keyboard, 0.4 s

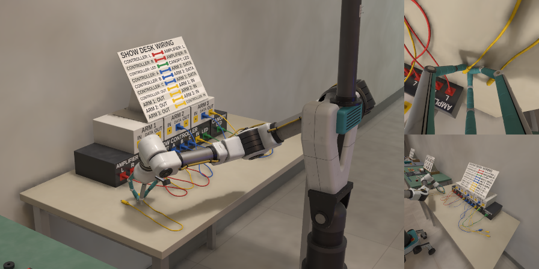R -223 932 1837, -23 85 48, -82 10 -57, 7, tips 0 -20 197, -2 -1 197, -8 0 200. Base. Camera 940, 0 35 94, 100 -1 0

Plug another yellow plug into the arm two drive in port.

> d7 r41 w14 q2 z21 thumb 0 -9 4 index 9 5 8 middle -8 5 8
